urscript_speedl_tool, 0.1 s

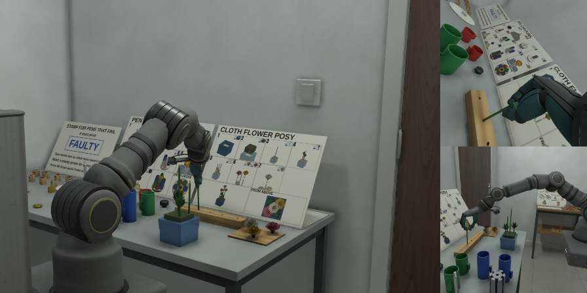R -66 373 1553, 7 97 24, -6 -24 97, 10, tips 12 25 105, 14 48 105, 3 46 105. Base. Camera 491, 0 16 99, 100 -2 0

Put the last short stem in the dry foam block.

speedl(in_tool([0.000, 0.000, 0.000, 0.00, 0.00, 0.00]), a=5)
rq_move(244)
set_thumb([0.005, 0.014, -0.002])
set_index([0.000, 0.000, 0.000])
set_middle([0.000, 0.000, 0.000])
set_base([0.000, 0.000, 0.00])
